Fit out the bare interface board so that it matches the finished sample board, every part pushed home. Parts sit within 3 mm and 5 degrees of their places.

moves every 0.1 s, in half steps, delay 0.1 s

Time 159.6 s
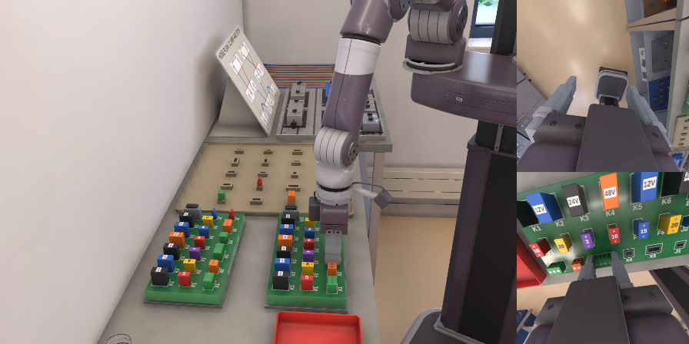C528 R529652448500600500512500599031e551535476 L605616383500600500419500559094e635513427

hold
hold
hold
R501482503
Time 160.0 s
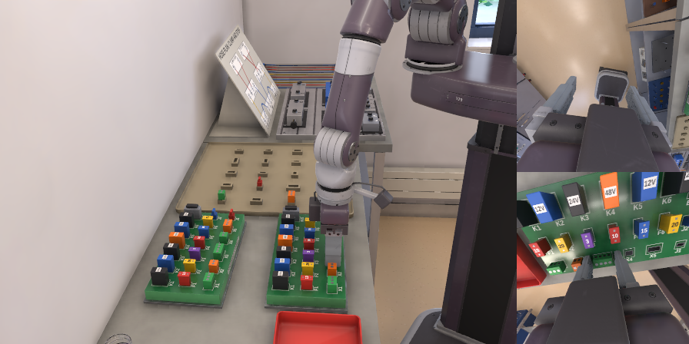C528 R530652448500600500512500599042e551535476 L605616383500600500419500559094e635513427

R500462504
R486454522
R466454546
R445468568500500500500
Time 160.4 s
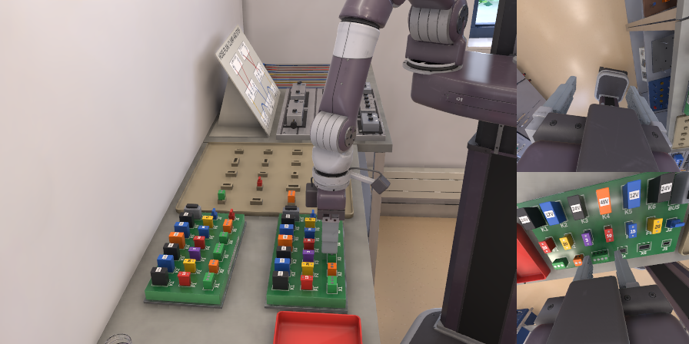C528 R527645451500600500512500599042e551529479 L605616383500600500419500559094e635513427

R433484581
R428496586
R426500587
R427500590
